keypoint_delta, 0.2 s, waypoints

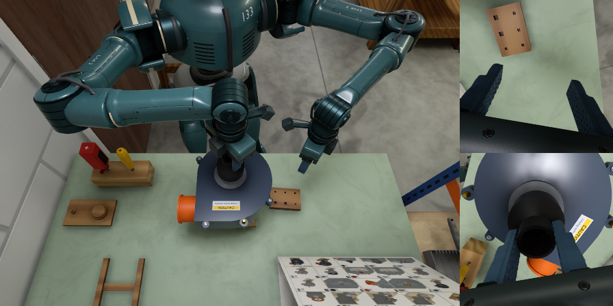R -3 553 299, 0 100 0, 64 0 -77, 37. L 220 660 360, 0 100 0, 50 0 87, 74. Base. Camera 1635, -1 87 50, 100 1 0

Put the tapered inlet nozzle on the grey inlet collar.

R500504499507500491491500510 L500500500
